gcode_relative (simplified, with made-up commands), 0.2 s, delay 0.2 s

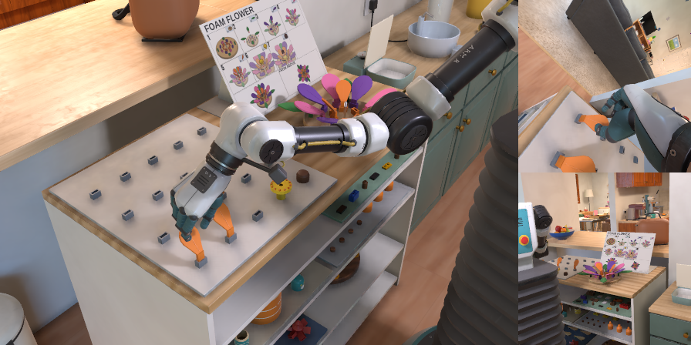R 652 -370 102, 8 -26 -96, 96 28 0, 15, tips 15 25 124, 15 68 126, 6 43 74, -10 40 66, -21 39 59. Base. Camera 962 310 774, -45 -67 -59, -82 57 -2

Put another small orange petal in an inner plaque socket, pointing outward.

G91 G1 X0.4 Y0.6 Z-4.9
